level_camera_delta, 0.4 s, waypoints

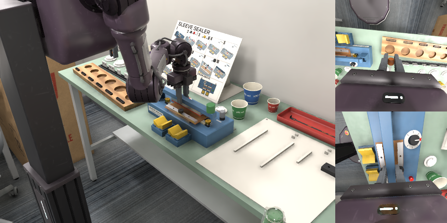R 22 663 1173, 0 100 0, 77 0 63, 22. L -255 531 1349, 0 100 -1, -64 0 77, 17. Base. Camera 779, -3 52 85, 100 6 0

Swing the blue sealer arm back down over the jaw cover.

R499503500500499500478 L500500500501499500483 B500500500
